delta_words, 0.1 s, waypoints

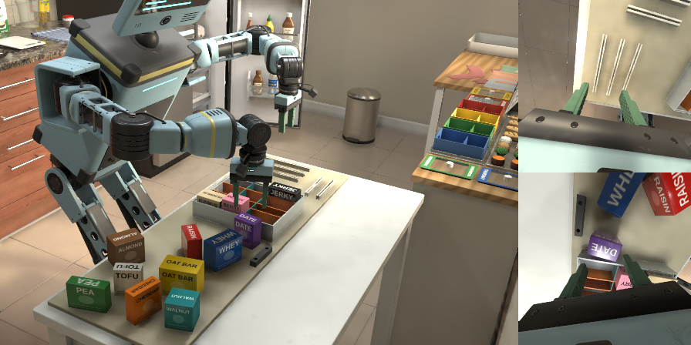R 12 743 1369, 0 100 0, -100 0 7, 64. L 128 708 1864, 0 100 0, -48 0 -88, 56. Base. Camera 876, 2 43 90, 100 -5 0

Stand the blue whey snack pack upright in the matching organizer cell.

R left 28 down 8 near 49 cw 18 L near 1 tipaway 0 B499500500
